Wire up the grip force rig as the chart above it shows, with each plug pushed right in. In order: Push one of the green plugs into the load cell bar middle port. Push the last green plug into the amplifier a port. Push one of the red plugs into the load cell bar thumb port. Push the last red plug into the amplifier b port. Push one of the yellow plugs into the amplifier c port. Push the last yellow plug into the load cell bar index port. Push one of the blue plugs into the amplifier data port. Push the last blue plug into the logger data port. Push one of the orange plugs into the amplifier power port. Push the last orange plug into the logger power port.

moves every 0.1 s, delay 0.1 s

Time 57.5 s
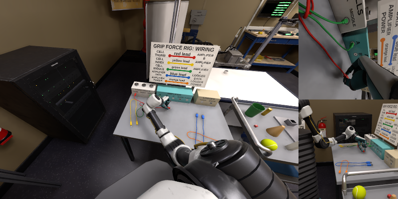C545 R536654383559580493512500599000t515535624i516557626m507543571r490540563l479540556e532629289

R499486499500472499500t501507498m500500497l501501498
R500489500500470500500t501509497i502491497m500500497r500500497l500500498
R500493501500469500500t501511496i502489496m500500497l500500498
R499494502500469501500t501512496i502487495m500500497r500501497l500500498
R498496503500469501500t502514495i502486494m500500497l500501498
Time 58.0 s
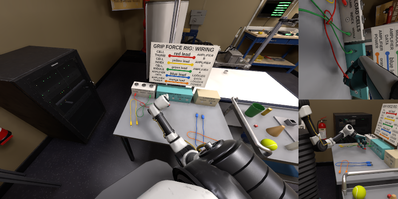C545 R536650385555580522463500593000t515535624i516557625m507544566r490540559l479540553e547631282

R499496503500470501500t502516495i503485494m500500497r500501498l500501498
R500498504500470500500t502516494i503484494m500501498r500501498
R500499504500470500500m500501498l500501499
R500500505499469501500r500501499
R500499505499469501500
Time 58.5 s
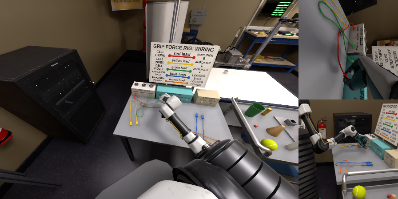C545 R535649388537580547421501562000t515536624i517558626m507545563r490541556l478542551e571623282

R501499506499469501500
R501500507500470501500t502515495i502483493r500502499
R502500512500476501500
R502501515499483500500
R502500515499491500500
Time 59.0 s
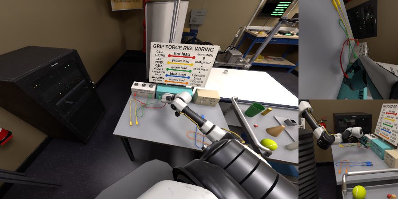C545 R534650393514581558403500522000t516536624i516557625m507545563r490543556l478542551e584609290

R501500511
R501499506500499501500t501510497i502489496
Rt500506499i501493498
R500498499t500506498
Rr499500501
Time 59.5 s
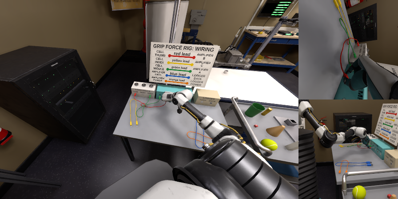C545 R535650396511581558402500519001t515535624i516558626m507545563r490543556l478542551e583609292

Rm500500501
hold
hold
R499498500500499499500
R501499502500496499500t501508498i502490497
R502499504499493499500t501509497i502489496m500500499
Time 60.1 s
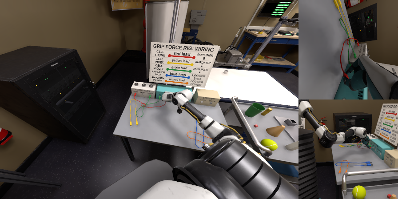C545 R535650396511581558402500518001t516535624i516558626m507545564r489543556l478542551e583609293

R502499505499494500500r500500499
R501498504
R500498502500499500500t500510497
R500498502
R500498503500499500500
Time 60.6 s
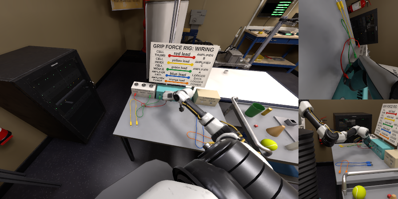C545 R536650398507581558401501511001t516535624i516557625m507545563r490543556l478542551e583607295

R500498503
R501498504500499500500
R501499504t500511497i501489496
Rt500513496i502486495
R500499503t500515495i502484494
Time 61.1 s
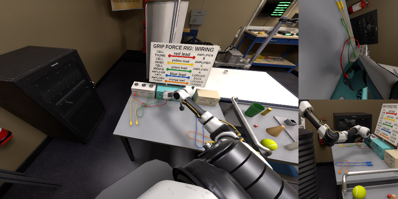C545 R536650400506582557400500510001t516535624i516557625m507545563r490543556l478542551e582607297

Rt500517494i503482493
Rt501519493i504480492
Rt501521492i504478490
hold
R499498499500499500500i498478489
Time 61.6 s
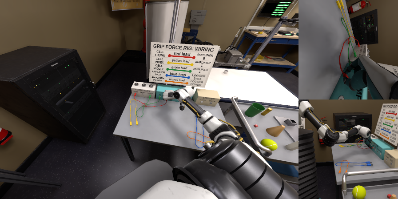C545 R536651401506582558401500510000t517536624i521557626m507545563r490543556l478542551e581607297

R499498500t502529487i502469483
R500499501t504531485i505468482
R501499503t504532484i506468482
R502498504
R502498505
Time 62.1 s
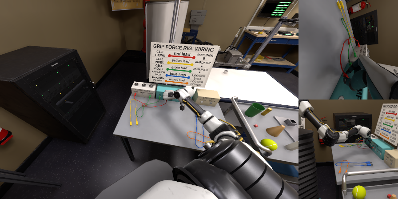C545 R536650401505582557400500509000t516537624i516557625m507545563r490543556l478542551e582607298

R503498506
R503499507501499499500
R503499508
R503499509t502530485
R503498510
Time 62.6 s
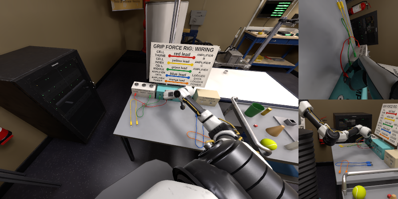C545 R537650402505582557400500508000t517538623i517558626m507545563r490543556l478542551e581607300

R504499511
R503499510t499528487i506466481
hold
Rt500530485
hold
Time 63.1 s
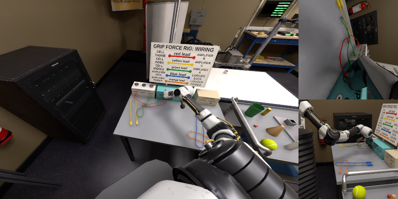C545 R537650404504582557400500507000t519538623i517558626m507545563r490543556l478542551e580607301

hold
R502499504
R501499501500500499500
R500498499
R499498497t500523490i504473487
R499498497t500508497i501490497
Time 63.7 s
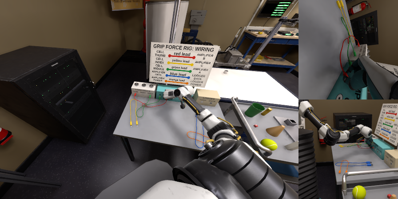C545 R537650403505582557400501507000t519538623i516558626m507545563r490543556l478542551e580607299

Rt501499500i500501500
Rt501497500i500503500
Rt501495500i500505500
Rt498492500i499506499m500499505r500498503l501498503
Rt497493501m500499504r500499503l500499503
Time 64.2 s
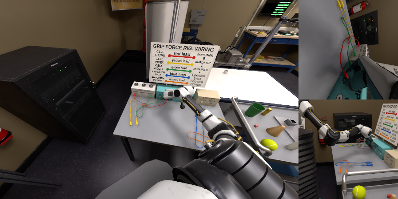C545 R537650402505582557400501507006t519533623i516564626m507544563r490543556l478542551e580607299

Rt496496501i499502500m499499509r500498507l500499504
R499497498t497497501r500499503l500499502
R498491494r500500502l501498504
R496484489m500500502r500500502
R488478482499500500500m500500502l501499503
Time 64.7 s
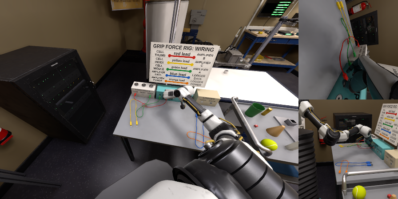C545 R536648400505582557400501508012t515527624i515566626m506543572r490541562l478539557e583605298

R477477476496499501500
R463481473489498501500m500501502r500500502l500500502
R454486472482496501500
R447492474476495500500
R445496475473494500500r500499501
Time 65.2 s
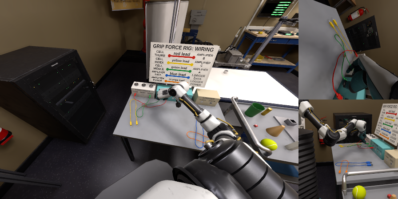C545 R518640388502592539400501503013t515527624i515566626m506544574r490541565l478539560e574610301

R444498476471494500500
R445498476471494499500
R445498476471494498500
R444498475471494498500
R447499476472494497500
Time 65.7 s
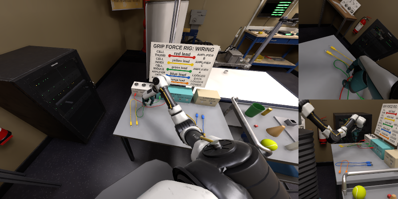C545 R491641374501600490400500492013t515527624i515566626m506544574r490540566l478539560e538615312

R451501477474494497500
R457503479479495497500
R461505481483496497500
R467508484488498498500
R473509486493499499500
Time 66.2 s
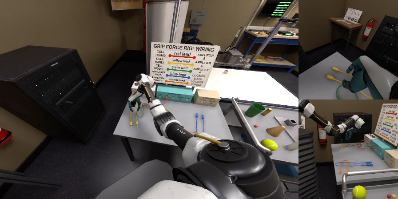C545 R470643364508590457401501484013t515527624i515566626m506544574r490540566l478539560e515607316

R479509489497500500500
R484508491499500500500
R491505494
hold
hold
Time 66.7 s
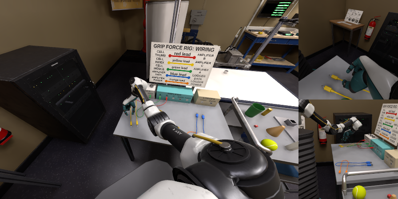C545 R464647360508588454401500484013t515527624i515566626m506544574r490540566l478539560e510607315

hold
hold
R501503492
R502508484
R503514477
R503517477500499500500
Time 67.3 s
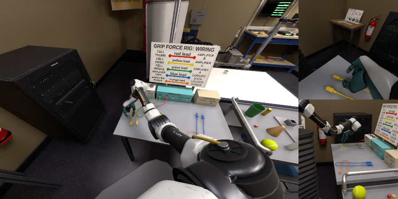C545 R465650356508588454401500484013t515527624i515566626m506544574r490540566l478539560e512612311

R503519481
R502517487
R501513492
R500509495
R499505498
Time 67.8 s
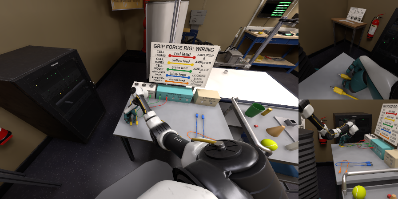C545 R465658350508588454401500483013t515527624i515566626m506544574r490540566l478539560e513617306

hold
hold
hold
R500499499t499506500i500494500
R500499499499500500500
Ri500493500
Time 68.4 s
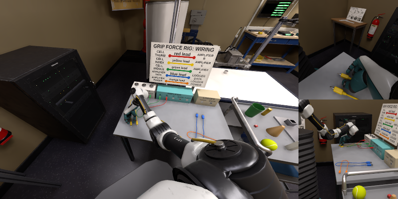C545 R465659350508588454401500483010t515529625i515564626m506544574r490540566l478539560e513616306

R500499499498500499500t500505500i501493500
Rt500505500i501493500
R500499498498500500500t499505499i501492499
R500498498i501494498
R500497499t501511496i502488495m500500497r500500498l501501498
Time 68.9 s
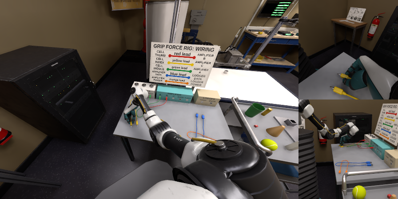C545 R465659350509587451401500483002t515533625i516557627m506544574r490540566l478539560e513615307

R500489500t502516494i503484493r500500497l501501497
R501479501500501500500t501511496i501490496m500500497
R503466503500504500500t501509497i501492497m500500497r500500497l501500497
R506459504500509500500t501508498m500500497r500500497
R513457507500518500500m500500497l501500498
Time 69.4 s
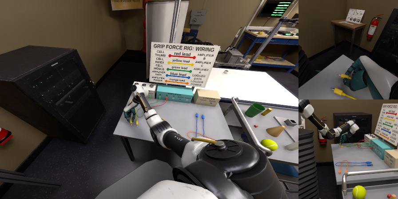C545 R466650351507587451401500487001t515534624i516556626m506544570r490540562l479539556e516616307

R520462508500525500500t502510497i502490496m500500497r500500497l500500498
R525470508501529500500t502512496i502488496m500500497l500500498
R526479507501530501500t502514496i502487496m500500497r500501497l500500498
R525486506501531502500t502515495i502485494m500500497l500501498
R525489506501531502500t502516494i503483493m500500497r500501498
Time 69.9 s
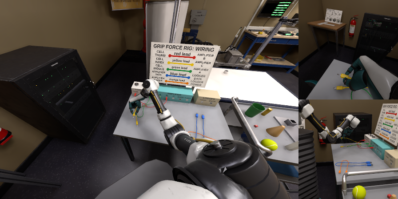C545 R476635356485588454405499530001t515534624i516556626m506544566r490540558l479540553e539622303

R525493506501530502500t502517494i503482492r500501499
R526495506500531502500t502512496i502488495m500501498r500501499l500501499
R526497505500530502500t502514496i502486495
R527498505500530501500t502516495i503485494r500501499l500501499
R526498505500530501500t502517494i503483493r500501499
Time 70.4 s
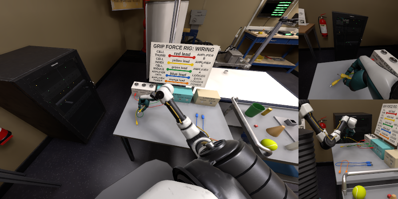C545 R488633360462587469433496574001t515534624i516556626m506545563r490542557l478541551e565621293

R525498505500531501500i503482493
R524498505500530501500r499501500
R524499505500530501500t503517494
R524498506500530501500
R524499506500530501500
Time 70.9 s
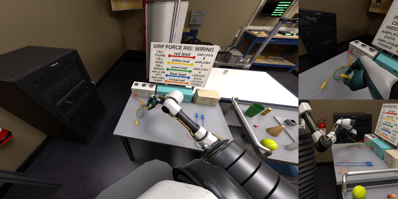C545 R500632363450586493479496598001t515535624i516556626m506545563r490543556l478542551e577619282

R524499506499531501500
R524500506499531501500
R524500507499531501500
R524502507499531500500
R523502507499531500500
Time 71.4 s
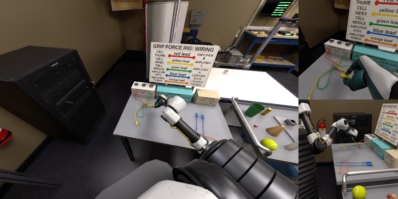C545 R513632368451585519530497595001t515535624i516556626m506545563r489543556l478542551e572625274

R522503508499531500500
R521503509499531500500
R521504509498531500500
R521505509498531500500
R521506510498531500500
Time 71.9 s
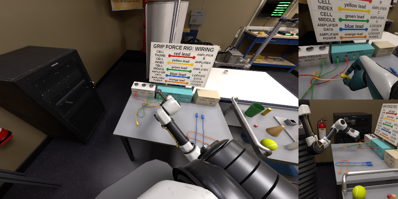C545 R525633373465585540574499568001t516535624i516556626m506545563r489543556l478542551e555631274

R520507511497531499500
R519507511497531499500
R518508512498531500500
R518510513499530500500
R521513515500530499500t501511496i502487495
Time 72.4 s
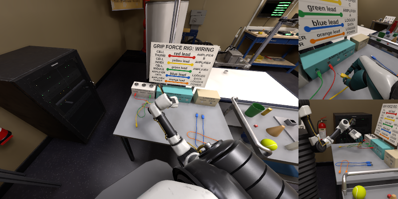C545 R536638379489586549598501521001t516535624i516556626m506545563r489543556l478542551e543631284

R524517517500529499500t500507498i501491497
R522520518500523500500
R518521519500516500500i501492497m500500501
R513517518500508500500t501509498i502491497
R508511517500504500500t501511497i502489496
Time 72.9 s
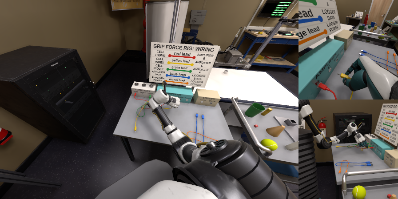C545 R548648388509586550598500482002t516534624i516556626m506545563r489543556l478542551e540626295

R505505514t501513496i502487495
R502501511t501511497i502489496m500500499
R501499506t500508498i501492497
hold
hold
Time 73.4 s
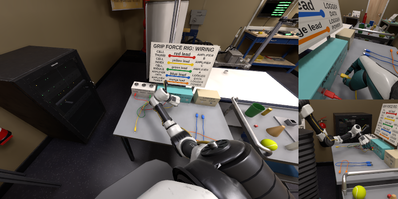C545 R550650394510587549598500480002t516534624i516556626m506545563r489543556l478542551e539624298

Rm500500501l501500501
hold
hold
hold
R500498501499499500500t501509497i502490497
R500498502498498500500t501510497i502489496
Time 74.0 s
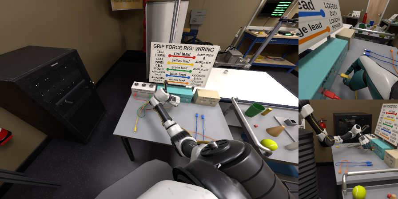C545 R550651394509587549598500481002t516534624i516556626m506545564r489543556l478542552e539624299

R500497503498498500500m500500499
R500498502i502488496l500500499
R500498502
R501499502
R501498503
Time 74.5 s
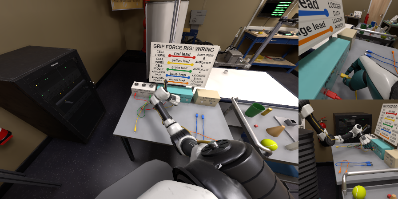C545 R550650396509588547598500483002t516534624i517556626m506545563r489543556l478542551e539623300

R500498504500501500500
R499497504
R499498504500501500500t501511496i502487495
Rt501514495i502485494
Rt502516495i503483493
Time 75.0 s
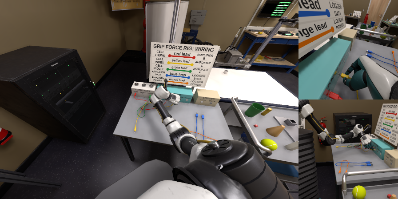C545 R550650397509588547598500481001t516534624i516556626m506545563r489543556l478542551e538622303

R500498502501500500500t502518494i503481492
Rt503520493i504479491
Rt502522491i503477489
Rt503525490i505474488
R499499501t504532485i507468482
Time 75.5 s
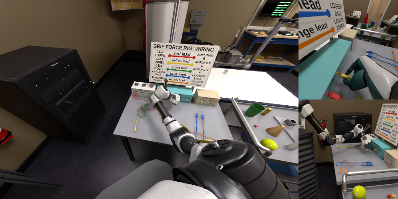C545 R550650398509588547598500481000t516535624i516556626m507545563r489543556l478542551e538622303

R498499502500501500500t505533484i507467481
R498498503500502500500i507466481
R498498504
R498498505501502500500
R498498506
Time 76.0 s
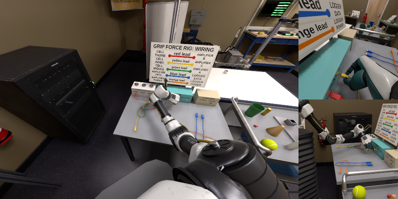C545 R550650399511588547598500478000t515536624i516556626m507545563r489543556l478542551e536621305

R498498507501501500500
R498498508501501500500
R498498509
R498498509
R499499510
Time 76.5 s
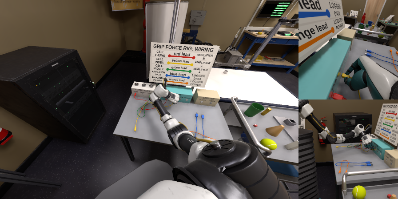C545 R550650400512588546597500476000t513537623i516557626m507545563r489543556l478542551e535620307

R499499510
Rt506531485
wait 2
R498498503
R498498500500499500500
R498498498
